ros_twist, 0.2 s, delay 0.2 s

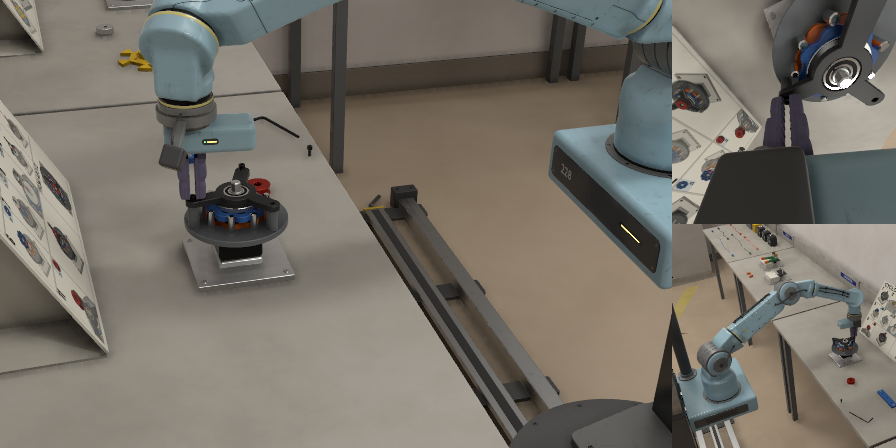R 735 35 117, 0 0 -100, -99 12 0, 6. Base. Camera 921 1213 743, -26 -83 -49, -96 29 2

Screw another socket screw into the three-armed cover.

twist: {linear: {x: 0.000, y: 0.000, z: 0.000}, angular: {x: -0.01, y: 0.00, z: -0.16}}
gripper: {position: 0.000}
cmd_vel: {linear: {x: 0.000, y: 0.000}, angular: {z: 0.00}}
